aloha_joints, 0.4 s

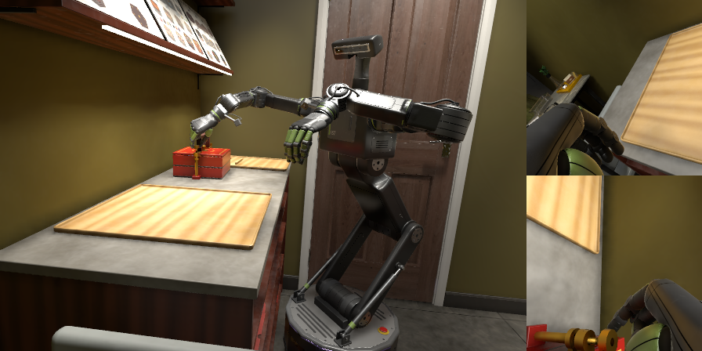R joints 105 50 -107 96 55 -64 29, 603 -308 1007, 15 -47 -87, 95 31 0, 11, tips 16 29 124, 16 66 125, 6 45 63, -10 42 56, -21 41 51. L joints 88 67 -76 123 50 -82 68, 503 294 1048, 20 5 -98, -95 -23 -21, 24, tips 15 -27 124, 21 -66 125, 4 -67 126, -12 -66 122, -27 -69 109. Torso joints 404. Base. Camera 1006 1049 1196, -46 -86 -22, -89 46 4
[1.532, 1.170, -1.323, 2.145, 0.876, -1.433, 1.195, 0.25, 0.015, -0.027, 0.124, 0.021, -0.066, 0.125, 0.004, -0.067, 0.126, -0.012, -0.066, 0.122, -0.027, -0.069, 0.109, 1.837, 0.874, -1.872, 1.679, 0.966, -1.112, 0.503, 0.12, 0.016, 0.029, 0.124, 0.016, 0.066, 0.125, 0.006, 0.045, 0.063, -0.010, 0.042, 0.056, -0.021, 0.041, 0.051, 0.404, 0.000, 0.000, 0.000]

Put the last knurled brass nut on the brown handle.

[1.532, 1.170, -1.323, 2.145, 0.876, -1.433, 1.195, 0.26, 0.015, -0.027, 0.124, 0.021, -0.066, 0.125, 0.004, -0.066, 0.126, -0.012, -0.067, 0.122, -0.027, -0.069, 0.109, 1.828, 0.876, -1.874, 1.683, 0.954, -1.107, 0.512, 0.00, 0.016, 0.039, 0.121, 0.016, 0.056, 0.123, 0.006, 0.045, 0.063, -0.010, 0.042, 0.056, -0.021, 0.042, 0.051, 0.404, 0.000, 0.000, 0.000]
